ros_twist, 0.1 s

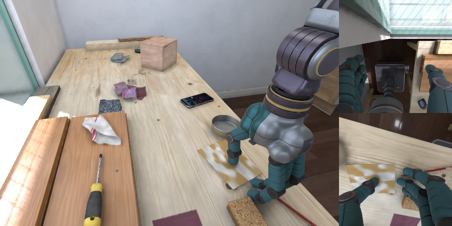R -4 -596 30, 1 -1 -100, -24 97 -1, 59, tips 0 -72 232, 37 37 235, 0 16 235, -37 36 234. L 647 -91 237, 0 0 -100, 0 -100 0, 202, tips 0 120 232, 37 -117 234, 0 -117 234, -37 -117 234. Camera 317 -334 480, -22 -79 -58, -97 26 2

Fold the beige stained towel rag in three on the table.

right_twist: {linear: {x: -0.001, y: 0.002, z: -0.010}, angular: {x: 0.00, y: 0.00, z: 0.00}}
right_gripper: {position: 0.060}
right_thumb: {thumb_x: 0.000, thumb_y: 0.000, thumb_z: 0.000}
right_index: {index_x: 0.000, index_y: 0.000, index_z: 0.000}
right_middle: {middle_x: 0.000, middle_y: 0.000, middle_z: 0.000}
right_ring: {ring_x: 0.000, ring_y: 0.000, ring_z: 0.000}
left_twist: {linear: {x: 0.000, y: 0.000, z: 0.000}, angular: {x: 0.00, y: 0.00, z: 0.00}}
left_gripper: {position: 0.202}
left_thumb: {thumb_x: 0.000, thumb_y: 0.000, thumb_z: 0.000}
left_index: {index_x: 0.000, index_y: 0.000, index_z: 0.000}
left_middle: {middle_x: 0.000, middle_y: 0.000, middle_z: 0.000}
left_ring: {ring_x: 0.000, ring_y: 0.000, ring_z: 0.000}
